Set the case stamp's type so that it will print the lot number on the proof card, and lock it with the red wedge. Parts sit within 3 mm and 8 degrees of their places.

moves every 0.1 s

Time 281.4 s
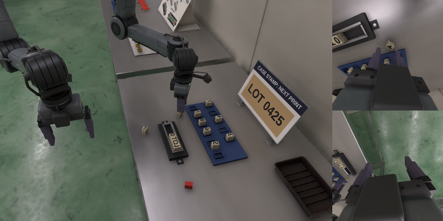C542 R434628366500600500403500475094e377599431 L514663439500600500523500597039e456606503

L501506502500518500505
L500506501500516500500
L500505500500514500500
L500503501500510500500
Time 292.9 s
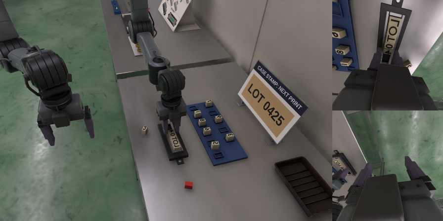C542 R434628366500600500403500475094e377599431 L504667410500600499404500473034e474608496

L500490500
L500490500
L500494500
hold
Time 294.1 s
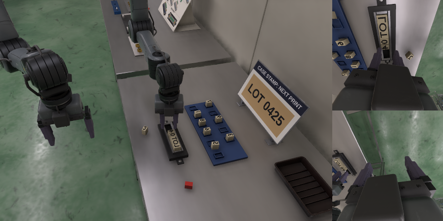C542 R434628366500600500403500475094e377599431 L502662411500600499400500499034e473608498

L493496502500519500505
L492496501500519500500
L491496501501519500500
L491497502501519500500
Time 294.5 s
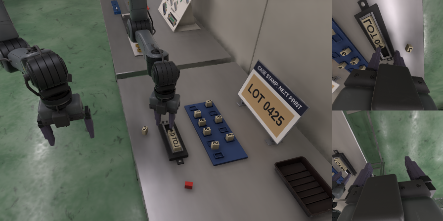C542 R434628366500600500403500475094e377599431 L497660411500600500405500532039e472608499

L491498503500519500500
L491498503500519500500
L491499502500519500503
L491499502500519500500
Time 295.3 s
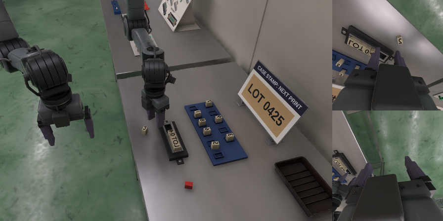C542 R434627366500600500403500475094e377599431 L489659414499600500439499579042e468607502

L491502503500519500500
L491502503500519500507
L491502503500519500500
L491504502500518500500
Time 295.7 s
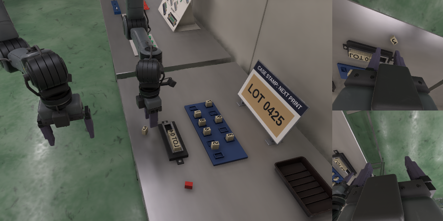C542 R434628366500600500403500475094e377599431 L485660415499600500465500594039e467607503

L491505501500518500500
L492506501500519500500
L494506501500519500500
L495506501500519500504
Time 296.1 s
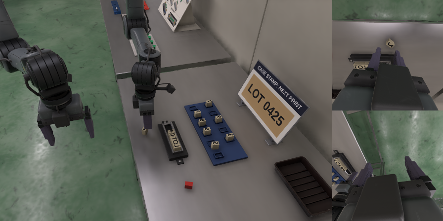C542 R434628366500600500403500475094e377599431 L481663416499600500493500600043e467607503

L496506501500519500500
L497506502500519500500
L498506502500518500500
L499505501500516500500
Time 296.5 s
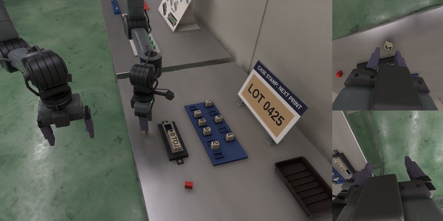C542 R434628366500600500403500475094e377599431 L480666416500600501522499598043e468607503

L499504499500514500500
L499503499500510500503
L499501500500506500500
hold
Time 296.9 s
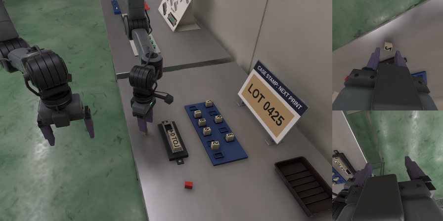C542 R434628366500600500403500475094e377599431 L480667416500600501535499594043e468607503

L500500500
L500500500500500500496
hold
hold
L500500500500500500506
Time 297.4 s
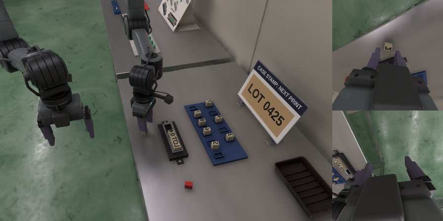C542 R434628366500600500403500475094e377599431 L480667416500600501535499594042e468607503

hold
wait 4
L501505500500500500496
L501510500
L501512501500500500494
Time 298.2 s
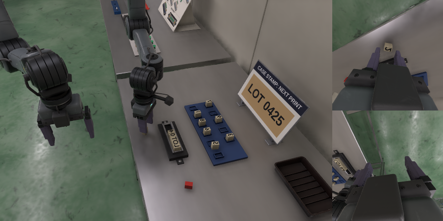C542 R434628366500600500403500475094e377599431 L480669416500600501535499594042e470607503

L501511501
L500509501
L500506500500500500497
L500503500
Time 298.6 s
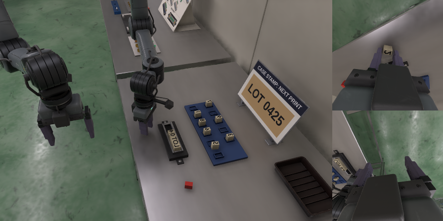C542 R434628366500600500403500475094e377599431 L480673416500600501535499594033e473608503

hold
hold
L500500500500500500494
hold
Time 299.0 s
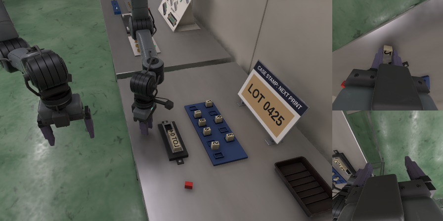C542 R434628366500600500403500475094e377599431 L480673416500600501535499594027e473608503

L500500500500500500494
hold
L500500500500500500494
hold
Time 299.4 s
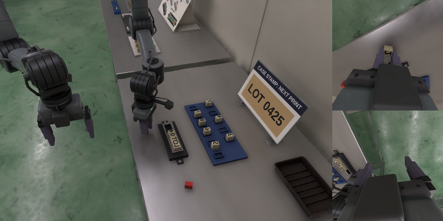C542 R434628366500600500403500475094e377599431 L480673416500600501535499594023e473608503

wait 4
L500499500500498500500
L500497500500496500500
L500496500500492500500
L500495500500488500500
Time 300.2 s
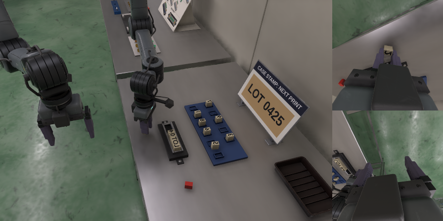C542 R434628366500600500403500475094e377599431 L480672416500600501528499596023e472607503

L500494500500485500500
L501493500500483500500
L501492500500482500500
L501492500500481500500
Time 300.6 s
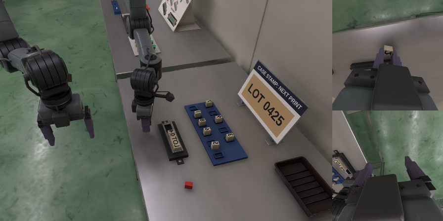C542 R434628366500600500403500475094e377599431 L480669416500600501503499600023e470607504

L502492499500481500500
L504491499500482500500
L505490500500481500500
L504491501500481500500
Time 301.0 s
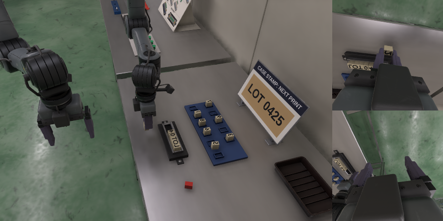C542 R434628366500600500403500475094e377599431 L482665416499600500474499597023e469607505

L504491500500482500500
L505491499501482500500
L507491499500482500500
L508492500500481500500
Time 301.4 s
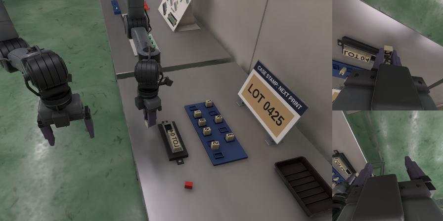C542 R434627366500600500403500475094e377599431 L484661416499600500448499585023e468607505

L507494502500481500500
L507495500500482500500
L509497500500482500500
L510498499500481499500
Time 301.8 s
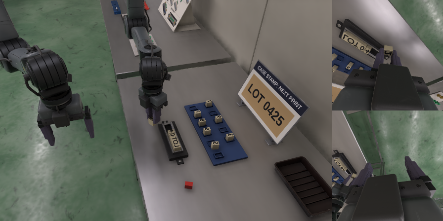C542 R434628366500600500403500475094e377599431 L488659416499600500426499567023e468607505

L510498500500481499500
L509498500500482500500
L510499500500482500500
L511501500500482500500
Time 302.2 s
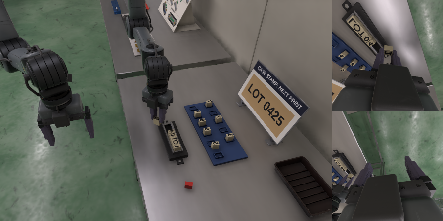C542 R434628366500600500403500475094e377599431 L492658416499600500411499546023e470607504

L511501500500481500500
L510501500500481500500
L510502500500482500500
L511503499500482500500
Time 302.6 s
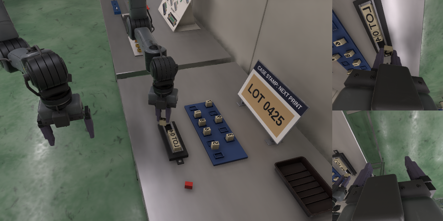C542 R434628366500600500403500475094e377599431 L497659416499600500401499515023e471607503

L509504499500482500500
L508506499500482500500
L506507499500482500500
L505507499500484500500
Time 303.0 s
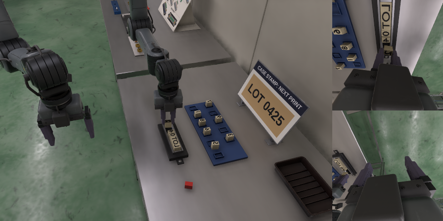C542 R434628366500600500403500475094e377599431 L501661416499600499401499486023e472608502

L503506499500488500500
L502505499500492500500
L501505500
L500505500500499500500
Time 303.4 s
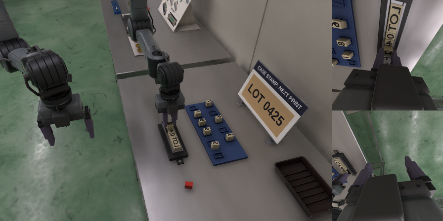C542 R434628366500600500403500475094e377599431 L502664415499600499404499474023e472608501

L500504500
L501503500
L501502500
L501502500
